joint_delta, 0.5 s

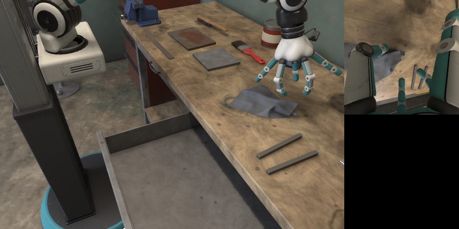R joints 35 52 59 -11 54 105, 660 -472 254, 12 -28 -95, -71 -70 11, 88, tips 0 -58 147, 113 -37 129, 28 39 147, -28 40 147, -112 -37 130. Torso joints 695. Camera 67 -951 702, 29 72 -63, 92 -39 -3

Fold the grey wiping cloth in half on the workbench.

R507648228541709561461t500519500i500501500m488483500r512482500l500500500
